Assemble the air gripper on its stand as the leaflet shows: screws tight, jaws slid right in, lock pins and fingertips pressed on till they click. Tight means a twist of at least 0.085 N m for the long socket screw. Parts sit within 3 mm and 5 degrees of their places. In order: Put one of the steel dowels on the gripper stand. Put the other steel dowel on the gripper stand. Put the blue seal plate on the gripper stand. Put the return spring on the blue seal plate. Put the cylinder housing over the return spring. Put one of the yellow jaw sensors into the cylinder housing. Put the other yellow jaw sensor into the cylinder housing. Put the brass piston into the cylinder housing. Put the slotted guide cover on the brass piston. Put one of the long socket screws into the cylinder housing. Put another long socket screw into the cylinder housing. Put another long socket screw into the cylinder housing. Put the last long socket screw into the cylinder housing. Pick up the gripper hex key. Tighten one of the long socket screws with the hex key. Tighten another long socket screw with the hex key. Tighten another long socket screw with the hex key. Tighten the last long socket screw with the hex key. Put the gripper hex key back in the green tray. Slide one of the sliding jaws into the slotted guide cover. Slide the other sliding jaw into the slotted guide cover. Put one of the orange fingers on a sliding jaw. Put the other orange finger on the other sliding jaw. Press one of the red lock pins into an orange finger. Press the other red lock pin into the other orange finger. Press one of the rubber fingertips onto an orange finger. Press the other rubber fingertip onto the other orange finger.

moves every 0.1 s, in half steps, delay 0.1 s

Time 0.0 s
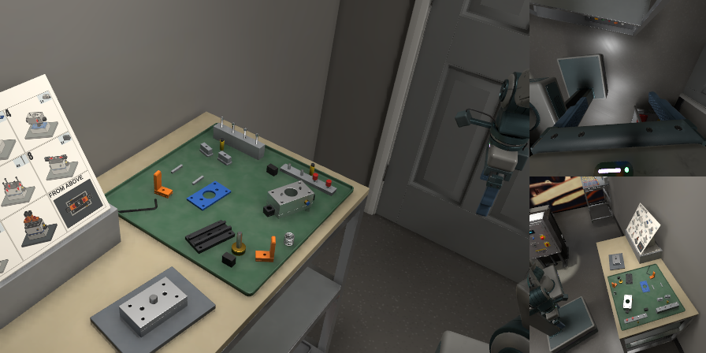C538 R624675471500600500535500594110e606574396

hold
B503500494
B510500480
B519499462
R500500502 B527499447
B531498440
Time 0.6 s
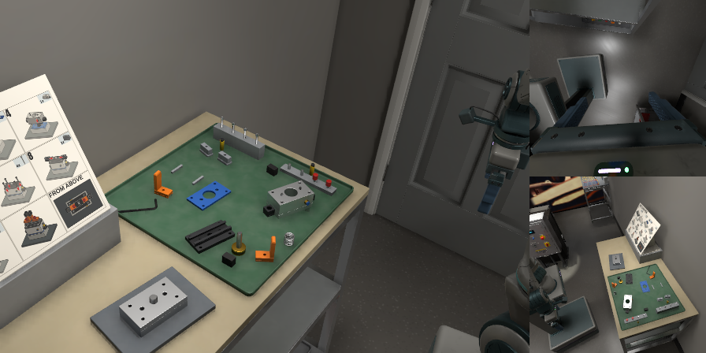C538 R626675473500600500542500591110e604574398

B530498441
B525499450
B518499467
R500500498 B509500484
R498500498 B508500497
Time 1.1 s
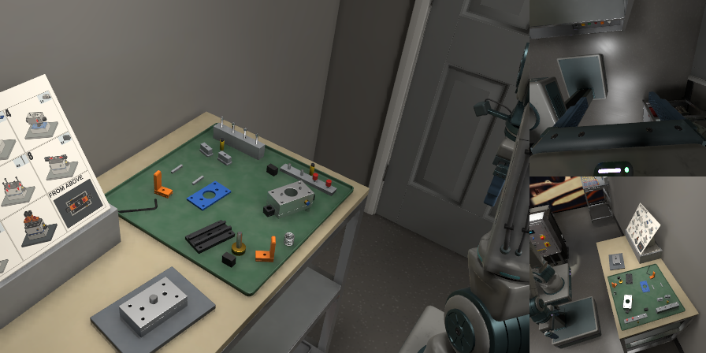C538 R633675478500600500558500582110e598574409

B518500502
B533500501
B546500501
B555500500
B558500500
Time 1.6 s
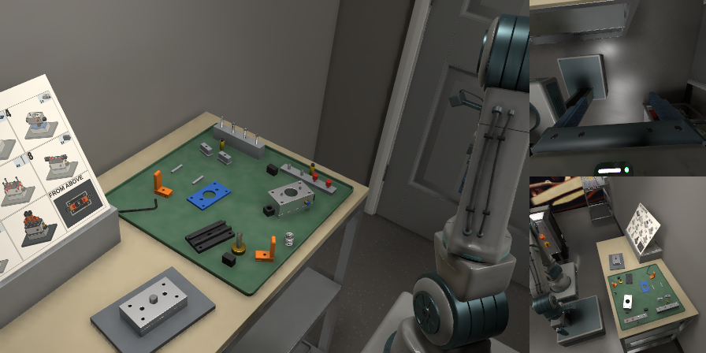C538 R620675486500600500557500582110e587574416

B556500500
B550500500
B541500500
B527500500
B512500500
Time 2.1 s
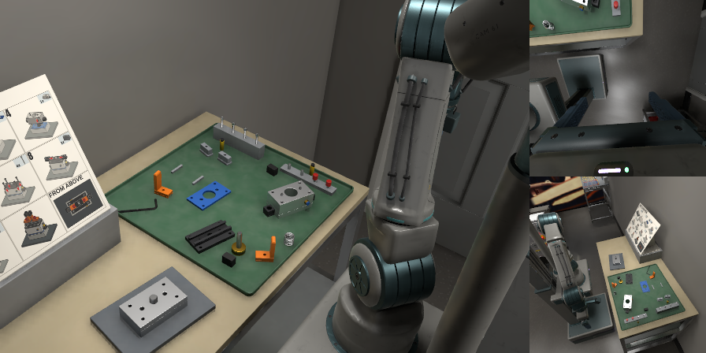C538 R598675502500600500557500582110e564574433

hold
hold
hold
hold
hold
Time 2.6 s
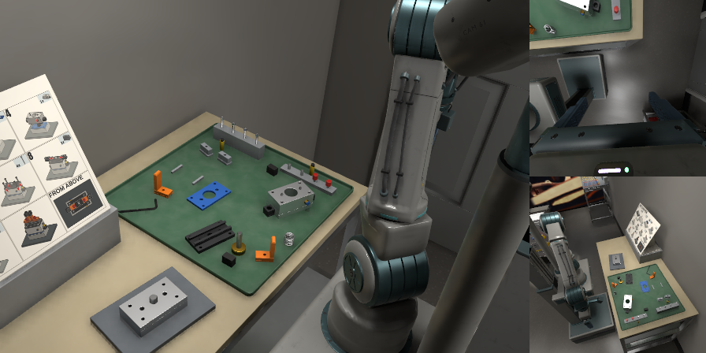C538 R597675503500600500557500582110e561574434

R496484504
R483474511500502500460
R456494533500506500460
R430526555500508500460
R415550568500508500460
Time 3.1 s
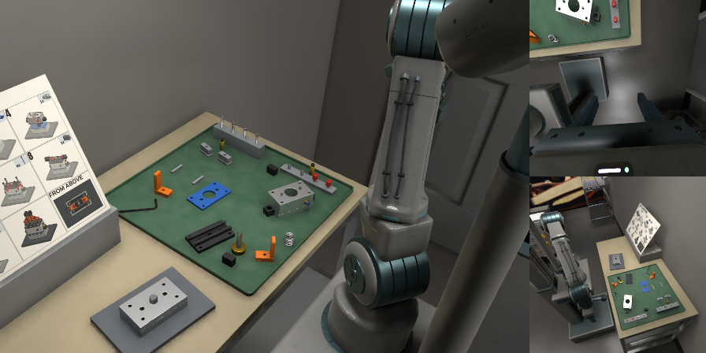C538 R590674508500600500560500580056e560574434

R415558568500510500470
R413560568500510500500
R411560572500510500500
R411558572502510500500
R415554572502510500500
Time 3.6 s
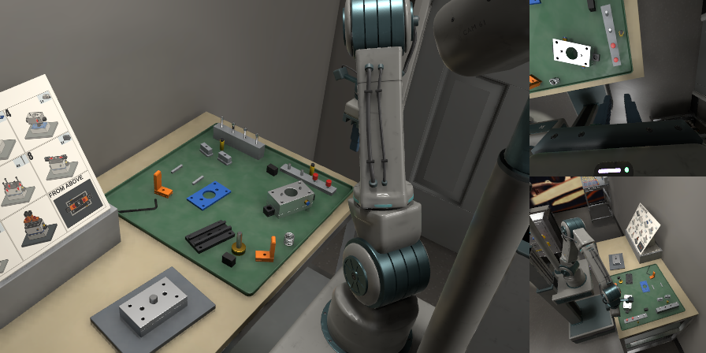C538 R566689527501600499567500574022e548582453

R415554572502510502500
R413556572502510502500e447560562
R415556568500510500500
R420556560500508500500
R438558548502506500500
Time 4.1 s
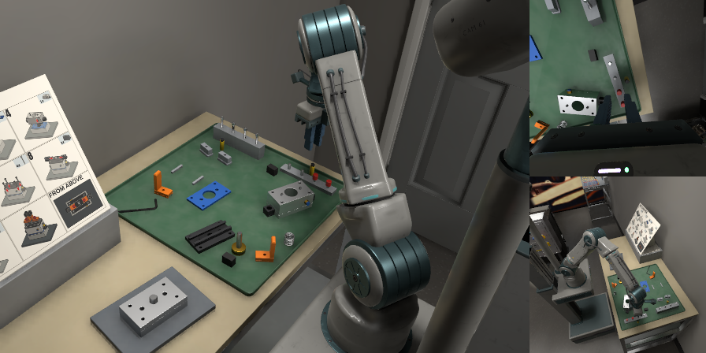C538 R543705546500600499574500568022e534598470

R460558533502504500500
R478546521
R493530510502502502500
R500514502
hold
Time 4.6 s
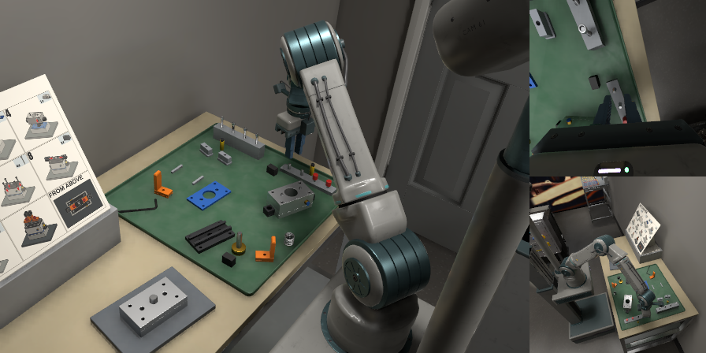C538 R535717552500600500576500565022e528609479

hold
hold
R496512498
R492526495
R492534495
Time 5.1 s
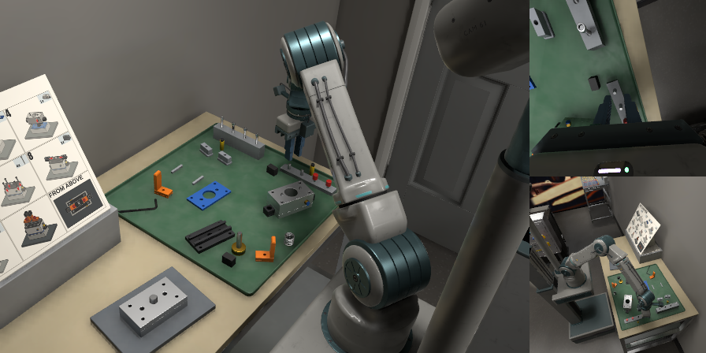C538 R534719552500600500576500565022e528609479

R494532498
R498528498
R500522498
R500512500
hold
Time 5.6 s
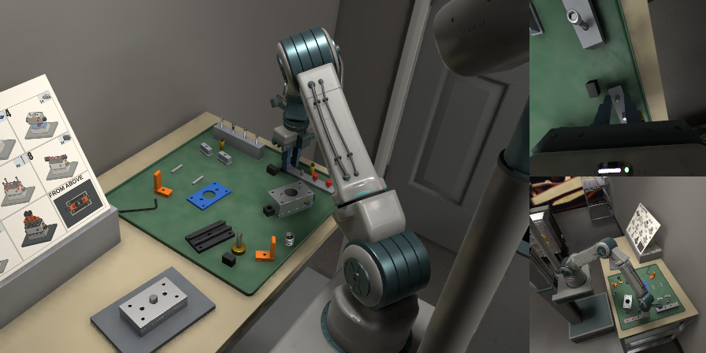C538 R534726551500600500576500565022e527613482

hold
R500500500500500500478
hold
hold
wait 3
R500480500
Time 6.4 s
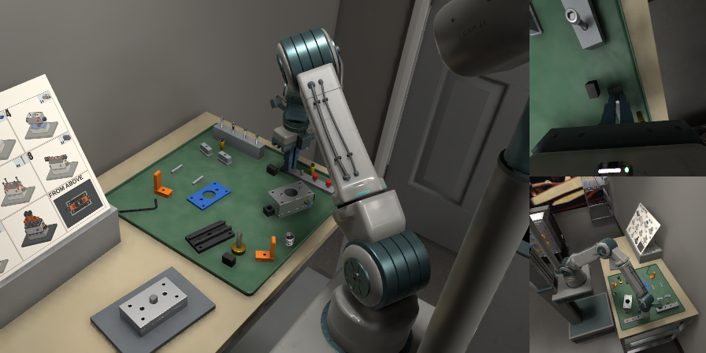C538 R533727551500600500576500565007e527613482

R500458500
R500428500
R494410494e497458462
R475420460500498500500
R453446421
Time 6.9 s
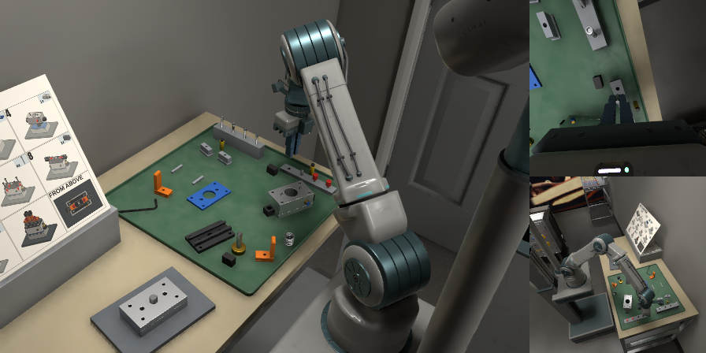C538 R533712551500600500576500565007e528606476

R441472396498498498500
R438490385498498498500
R436498383498498500500
R436500383
R436502385500496500500
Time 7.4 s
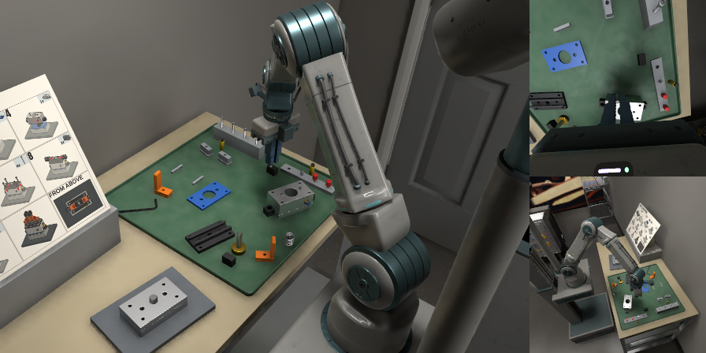C538 R518705524500600500574500567007e524591455

R434502385e491472425
R436498383498498500500e493474425
R436498383498498500500
R436502385
R434504385500498500500
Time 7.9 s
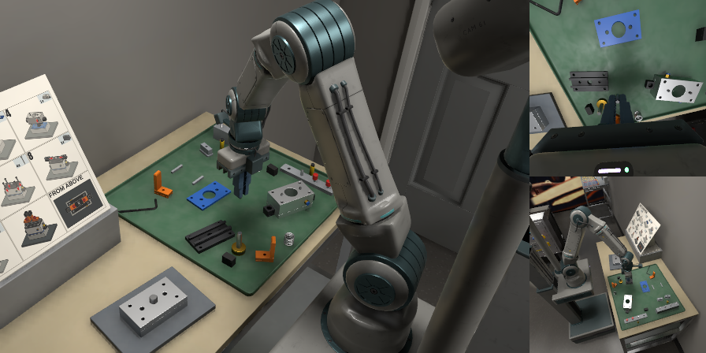C538 R500705492500600500573500569007e523583434

R432502385500496500500
R430500385
R432498385498498502500
R434500383498498502500
R438500387498496500500
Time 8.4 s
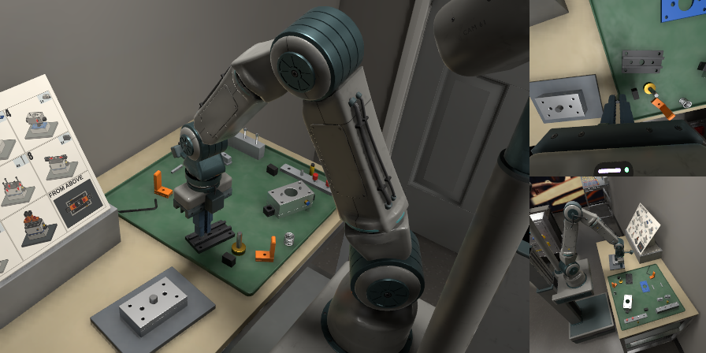C538 R482705460500600500571500570007e523580419

R441504394e483506451
R452518412e475512458
R465530433
R478534464
R493530489500498502500
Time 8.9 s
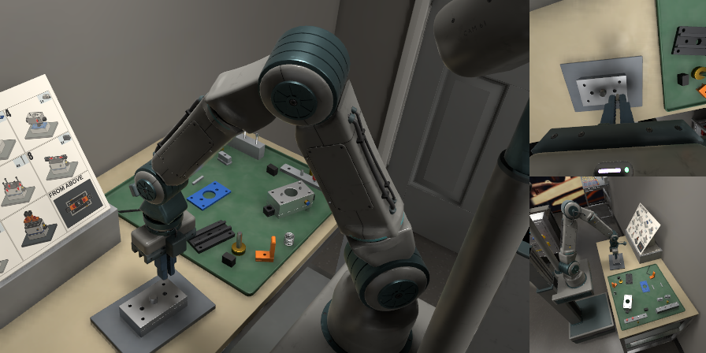C538 R468709434501600500570500571007e517583407

R500516500
hold
R500500500
hold
hold
R504504502
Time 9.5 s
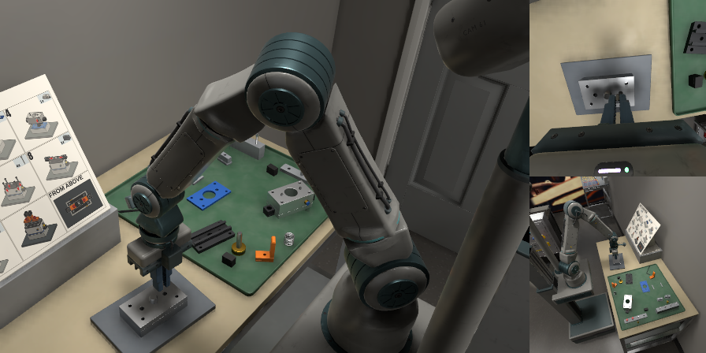C538 R467713433500600500569500572007e514584407

R506508502
R506510502
R506508502
R506506502
hold
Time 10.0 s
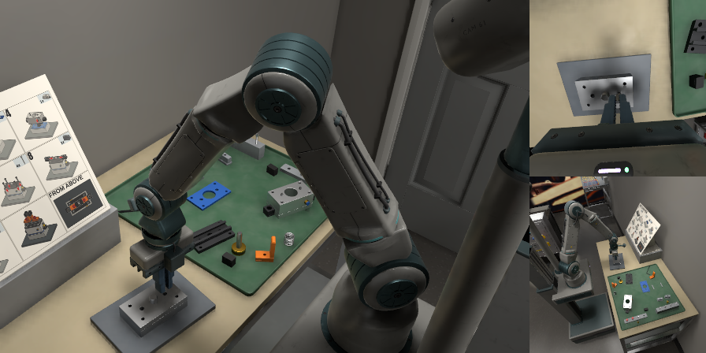C538 R468715433500600500569500572007e513585408

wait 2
R500500500
R500504500500502498500
R502508500
R502512500
R502512500
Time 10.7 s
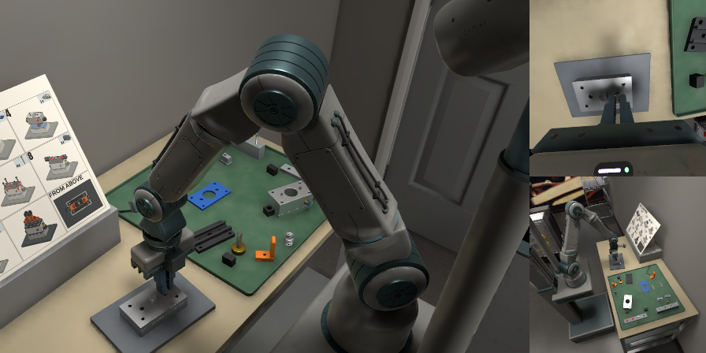C538 R468716434501600500570500571007e512585408

R500510498
R500510498
R500510498
R502508500
R502504500
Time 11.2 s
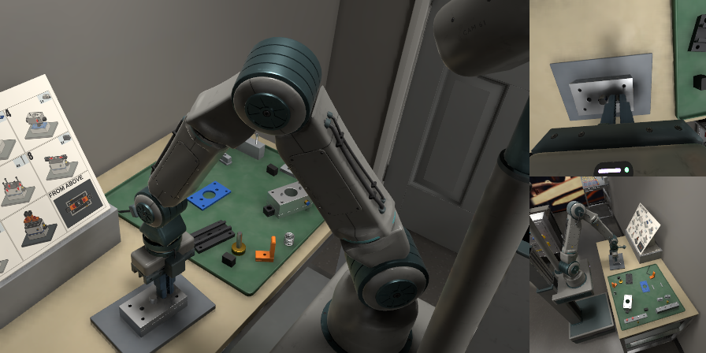C538 R468719434500600500570500571007e510587408

hold
hold
R502500500500500500514
R502500500500500500507
R500500500
hold
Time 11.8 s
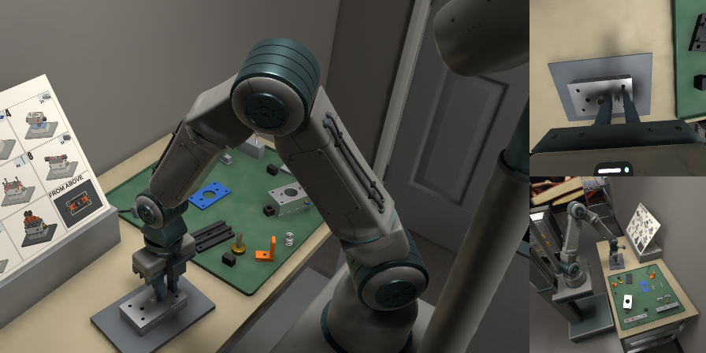C538 R469720434500600500570500571013e510587408

R500492500
R502478500
R507458509500498500500
R514442523500496500500
R533448550500496500509
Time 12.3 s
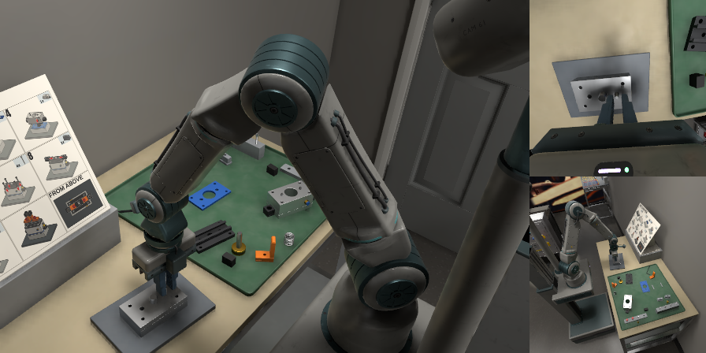C538 R469715434500600500569500572014e514585408

R552474580500492500500
R563494599500490500500
R567500603500490500500
R569496605500488500500
R570496609500488498500
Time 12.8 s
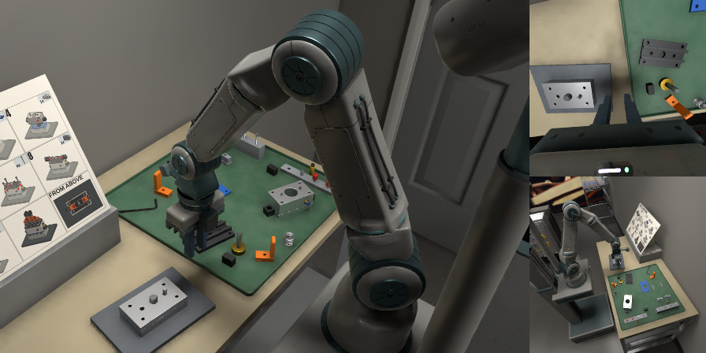C538 R483708455500600500564500577023e523580418

R570496611502490498500
R570496609502490500500e507508549
R571498607500488500500
R569500603500488500500
R567504603502490500500
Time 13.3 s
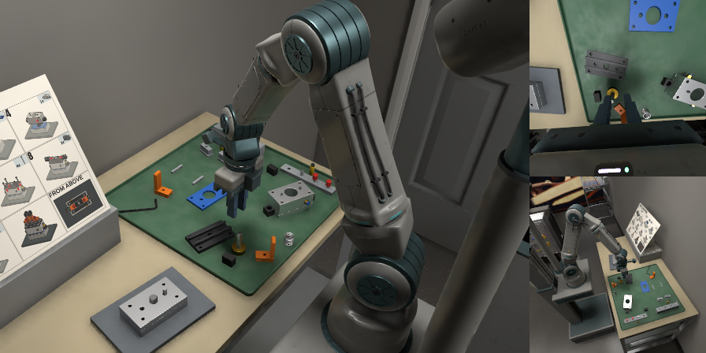C538 R502707485500600500555500583023e526581433

R569504601502490500500
R569502603500490498500
R567500603500490498500
R565500605502490500500
R567500605502488500500
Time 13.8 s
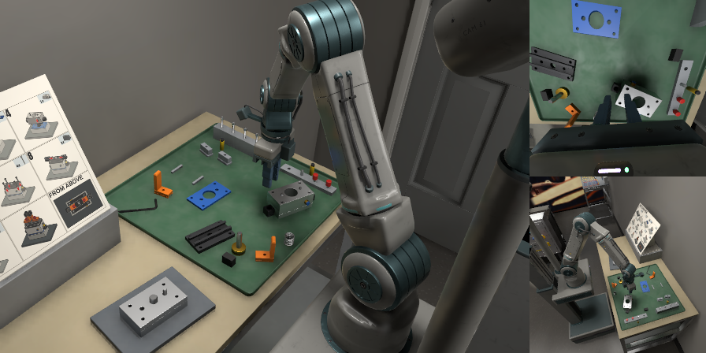C538 R520707513500600500547500588023e529587451

R567500603500488500500e515536569
R567500599500490500500e517538565
R558512582502492500500
R546532561502494500500
R527542538
